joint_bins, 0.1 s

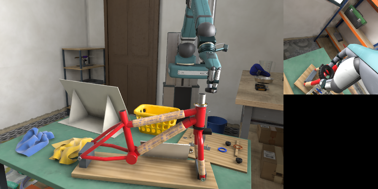R joints 1 33 92 18 0, 701 8 1065, -1 0 -100, 100 -2 -1, 22, tips 16 22 124, 16 73 125, 6 44 63. Torso joints 702. Base. Camera 1470 -212 1234, -97 -6 -26, -6 100 2

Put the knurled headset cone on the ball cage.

131 134 109 141 128 17 128 128 128 128 128 128 128 128 128 128 128 128 128
